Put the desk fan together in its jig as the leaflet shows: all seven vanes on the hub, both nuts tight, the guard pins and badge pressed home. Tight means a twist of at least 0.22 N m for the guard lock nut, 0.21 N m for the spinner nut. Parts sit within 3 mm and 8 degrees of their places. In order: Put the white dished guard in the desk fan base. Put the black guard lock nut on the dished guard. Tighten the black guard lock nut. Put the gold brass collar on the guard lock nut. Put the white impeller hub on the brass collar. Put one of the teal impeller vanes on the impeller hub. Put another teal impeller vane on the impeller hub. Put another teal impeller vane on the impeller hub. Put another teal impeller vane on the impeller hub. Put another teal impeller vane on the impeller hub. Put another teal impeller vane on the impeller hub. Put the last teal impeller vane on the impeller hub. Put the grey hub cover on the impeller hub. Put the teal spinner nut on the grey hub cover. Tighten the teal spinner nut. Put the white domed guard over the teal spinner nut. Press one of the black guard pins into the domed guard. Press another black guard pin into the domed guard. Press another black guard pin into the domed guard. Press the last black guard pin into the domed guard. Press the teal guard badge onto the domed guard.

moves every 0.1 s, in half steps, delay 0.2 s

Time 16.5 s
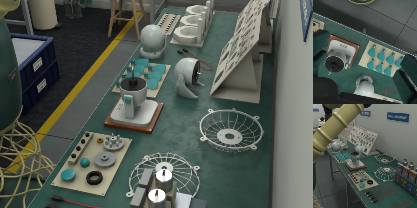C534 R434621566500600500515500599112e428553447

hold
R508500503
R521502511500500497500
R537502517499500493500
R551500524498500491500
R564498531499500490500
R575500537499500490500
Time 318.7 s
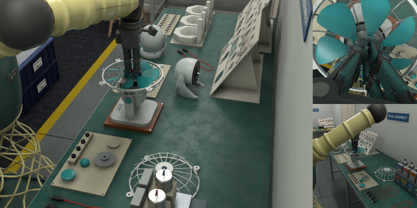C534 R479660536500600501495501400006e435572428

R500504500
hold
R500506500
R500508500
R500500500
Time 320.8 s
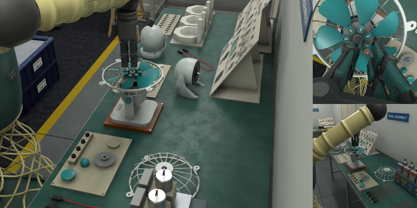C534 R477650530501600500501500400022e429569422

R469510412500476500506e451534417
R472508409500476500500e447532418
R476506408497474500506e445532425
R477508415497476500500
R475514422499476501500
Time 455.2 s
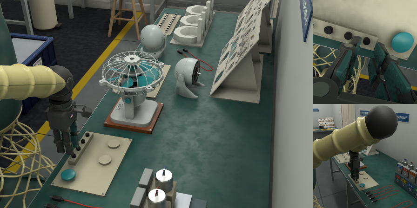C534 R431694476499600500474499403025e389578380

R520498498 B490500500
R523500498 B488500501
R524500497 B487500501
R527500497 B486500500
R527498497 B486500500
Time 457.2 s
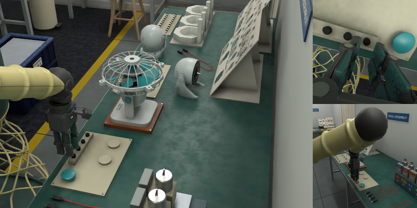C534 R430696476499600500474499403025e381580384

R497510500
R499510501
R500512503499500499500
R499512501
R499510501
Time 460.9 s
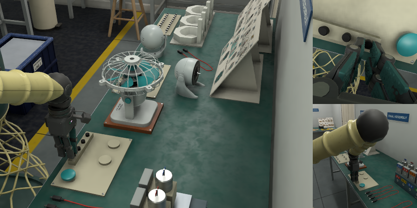C534 R430699476500600500474500403013e382581384

R500490500
R500488500
R499488501
R499490501
R500490503
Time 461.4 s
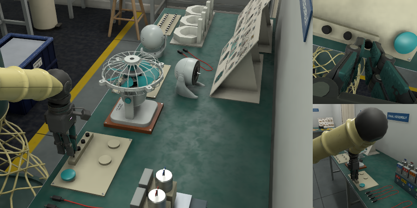C534 R430696476500600500474500403013e381579384

R500488503
R501488501
R500490500
R500494500
hold
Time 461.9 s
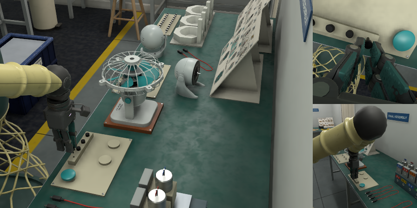C534 R430694476500600500474500403013e380578384

hold
R500488503
R500476503
R500462503
R500452503
R501436504e472484496
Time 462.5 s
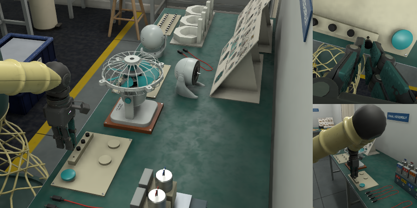C534 R430690477500600500474500403013e377576384

R504424507
R504418513
R506418522500502500500
R512422540500506500500
R518426559499508501500
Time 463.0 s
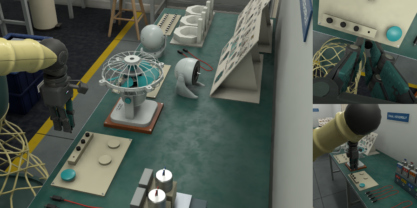C534 R431670479500600500474500403013e369569385

R522432572500508503500
R523436576501510501500
R521440576501510499500e531456558
R519444577501510499500e533460560
R522454580501510501500
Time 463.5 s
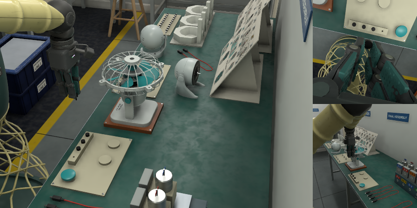C534 R436651496500600500466499406013e377554401

R529466582501512501500
R534482585501514499500
R537496588501516499500
R537500588501516499500
R536500587501516499500
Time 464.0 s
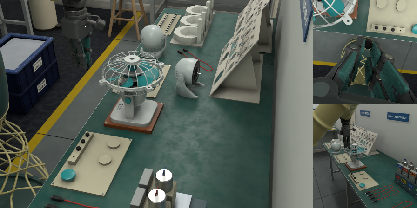C534 R442641516500600500457500410013e386546417

R534500585501516499500
R536502587501516499500
R535502589500516500500
R534502591500516500500
R527512581501512499500
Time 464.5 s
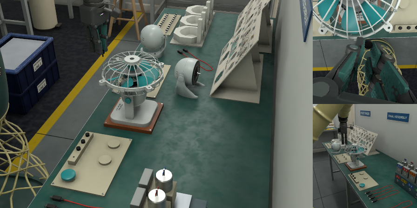C534 R453641543499600500442500418013e401540447

R520524566501508499500
R515534546501506499500
R513538532
R509532522
R506524516
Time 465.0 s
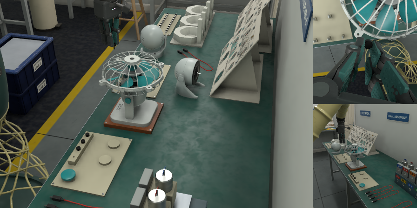C534 R460647561499600500435499424013e409542464

R504512507
hold
hold
hold
hold
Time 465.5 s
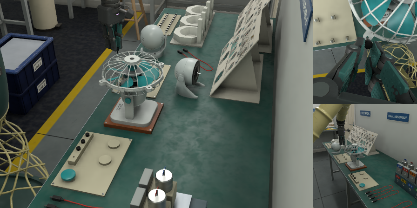C534 R461651564500600500435500424013e411543466

R500504500
R500508500
R500512500
R501512501
R499514501
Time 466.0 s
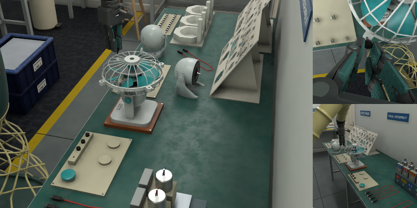C534 R461652564500600500435500424013e412544467

R499514501
R499510501
R500506500
R500504500
R501504501
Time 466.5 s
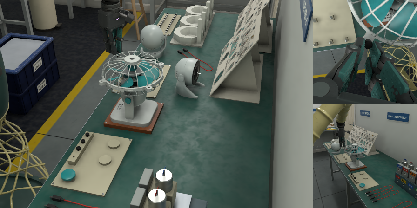C534 R461656564500600500435500424013e413545467

hold
hold
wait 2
R499500499
hold
R499500499
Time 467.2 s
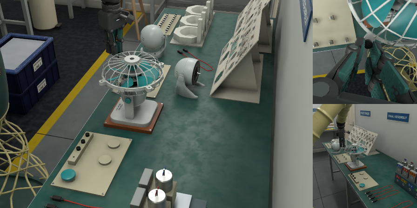C534 R461656564500600500435500424013e413545468

hold
R499502499
hold
R500504500
R500504500
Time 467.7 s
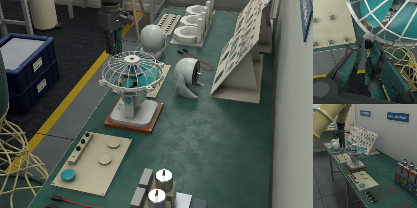C534 R461657564500600500435500424013e413545467

R500504500
R500506500
R500506500
R500506500
R500508500
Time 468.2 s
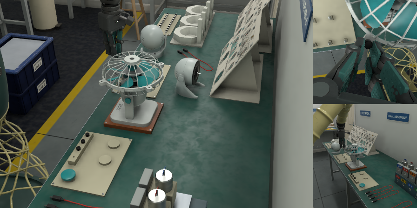C534 R461658564500600500435500424013e414545468

hold
R500506500
R500508500
R500500500
hold
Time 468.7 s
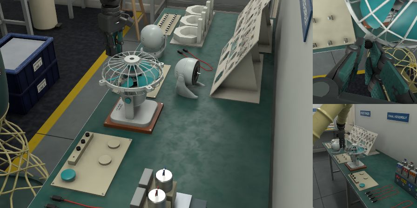C534 R461659564500600500435500424013e414546468

hold
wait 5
R499500501
R499502501
R499504501
hold
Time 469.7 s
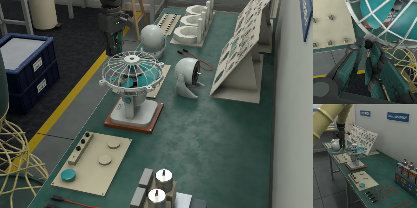C534 R461659564500600500435500424013e414546468

R499506501
hold
R499508501
hold
R499510501
hold
R500512500
R500512500
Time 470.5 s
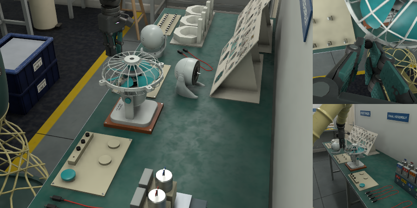C534 R461659564501600500435500424013e414545469

hold
R500510500
R500512500
hold
R500514500
hold
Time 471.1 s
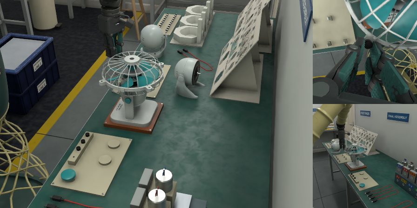C534 R461660564501600500435500424013e414546469

R500516500
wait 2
R500512500
R500510500
R500508500
R500504500
R500502500
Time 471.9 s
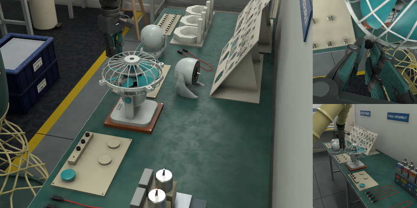C534 R461660564501600500435500424013e414546469

R500500500
R500498500
hold
R499496499
hold
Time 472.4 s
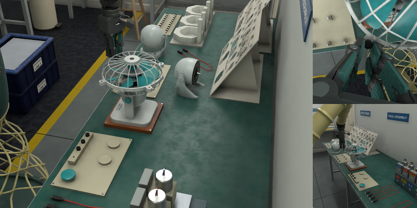C534 R461660564500600500435500424013e414546468

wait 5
R500500500500500500500
hold
hold
hold
R500498500500500500514
R500498500499500499505
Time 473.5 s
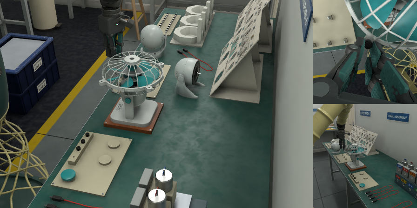C534 R461660564500600501435500424013e414546468

R499498501
hold
R500500500500500500506
hold
hold
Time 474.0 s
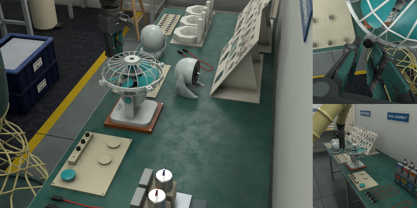C534 R461660564500600500435500424018e414546468

hold
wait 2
R499486501
R497470503
R497454503
R497446500
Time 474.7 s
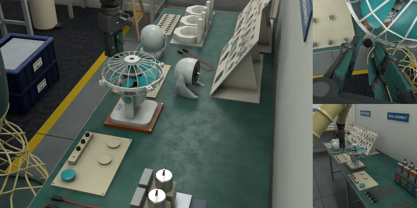C534 R461656564500600500435500424024e413545468

R492446485500498500500
R482452468500494500500
R473472441500490500500
R471494421500488500500
R467506411499486501500
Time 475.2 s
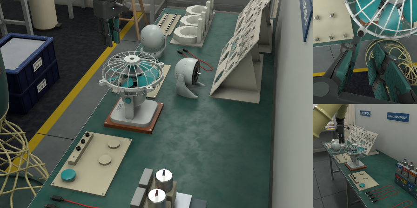C534 R457644557501600500439501421024e406540458

R463506409499484501500
R462502410499484501500
R460502412499486501500
R463504415499486501500
R463504418499486501500
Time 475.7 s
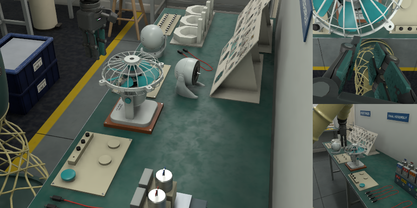C534 R447645532501600500450501413024e395542433

R464508416499486501500
R467514416500486500500
R474532421500488500500
R479550430499490501500
R483564437499490501500
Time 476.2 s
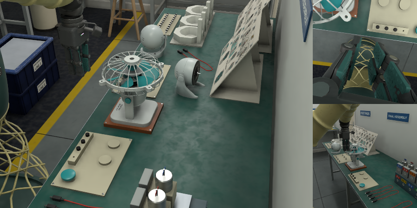C534 R438649509501600501462501408024e383549411

R483568440499490501500e491544449
R484568438497490500500e491546449
R489568437497492500500e489544453
R490570441500492500500
R490572450500494500500
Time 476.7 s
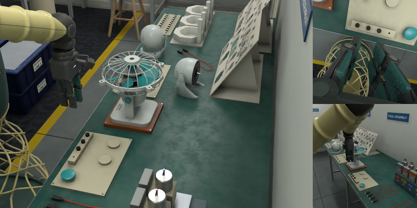C534 R433668492500600500471500404024e379561396

R491576470
R496578490499498499500
R500572500
R500560503
R499544501500500500500
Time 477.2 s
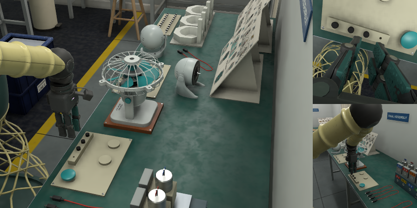C534 R432687484500600500474500403024e382569392

R499530501
R500514503
hold
R500500500
hold
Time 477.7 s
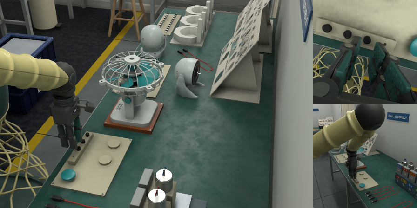C534 R432696485500600500474500403024e389572394

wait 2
R499502501
R499506501
R500510503
R500512503
R500512503
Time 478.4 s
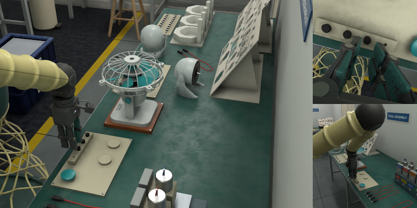C534 R432697485500600500474500403024e390573394

R500514503
R499512501e509510498
R500508500e504510496
hold
hold
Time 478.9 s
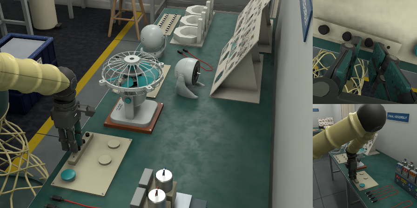C534 R432701485500600500474500403024e392575394

hold
R499500501500500500493
hold
R501498501
R501498501
R500500500500500500493
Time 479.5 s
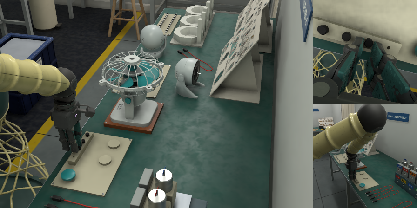C534 R432701485500600500474500403017e392575394

hold
hold
hold
R500500500500500500493
R500500500500500500493
R500500503500500500494
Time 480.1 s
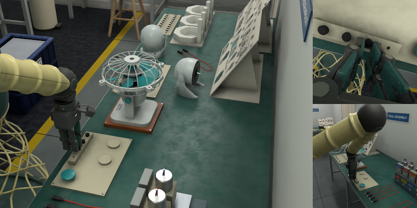C534 R432701485500600500474500403013e392575394

hold
hold
R500500500
hold
hold
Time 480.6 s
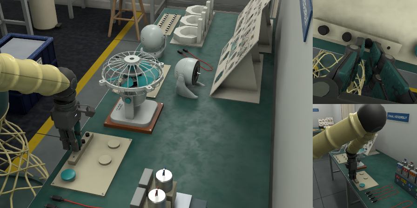C534 R432701485500600500474500403013e392575394

R500498500
R500496500
R501492501
R500490503
R500490503
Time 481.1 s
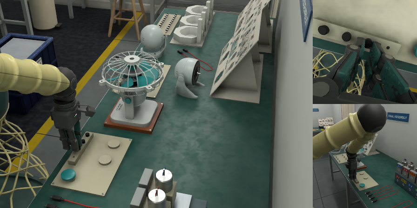C534 R432700485500600500474501403013e392574394

R500490503
R500488503
R500488503
R501488501
R500488500
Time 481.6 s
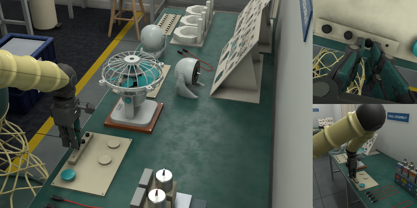C534 R432697485500600500474500403013e391573394

R499488499
R500488500
R501488501
R501490501
R500494500
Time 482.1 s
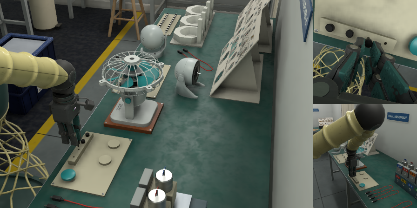C534 R432694485500600500474501403013e388572393

hold
hold
hold
R500488500
R500474500
R499462501
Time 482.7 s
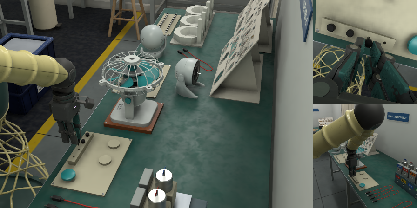C534 R432692485500600500474500403013e387571393

R500452503
R501442504500496500500
R502436509499490501500
R505438514499480501500
R510440520500470500500
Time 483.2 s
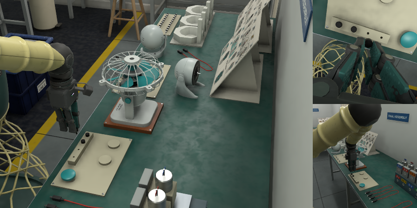C534 R432680486501600500476501403013e381567392

R515442522500466500500e497496503
R516442523500464500500
R516444523500464500500
R514444525500464500500
R513444523500464500500
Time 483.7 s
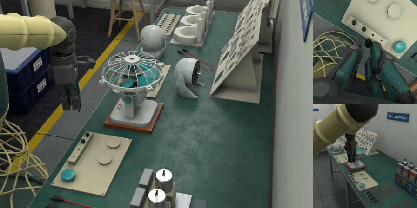C534 R435663491501600500506500400013e379564393

R514446525500464500500
R518456532500464500500
R523468544499464501500
R533480554499464501500
R538490563500464500500
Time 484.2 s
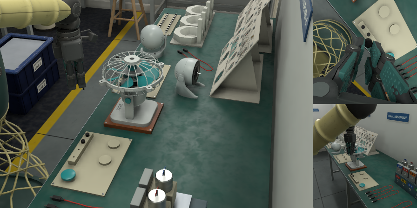C534 R440649499501600500540500408013e381561397

R538496565503468500500
R532500562501472499500
R525506548501480499500
R514512533501486499500
R508518517500492500500
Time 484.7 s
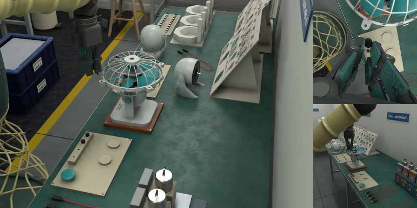C534 R450648516500600500566500425013e397559412

R501522507
R500514503
hold
hold
hold
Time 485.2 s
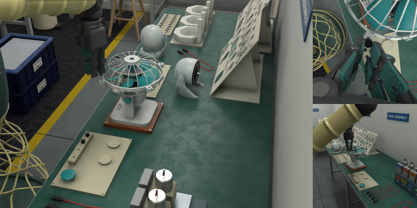C534 R451651519500600500569500428013e401561415

hold
R500504500
R499508499
R500510497
R501510499
R500510500
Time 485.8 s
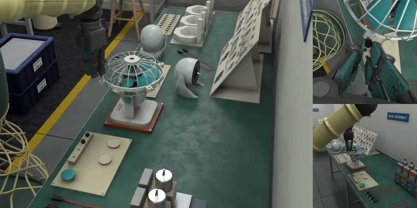C534 R451652519500600500569500427013e401561414

R500512500
R500510500
R499506501
R499504501
hold
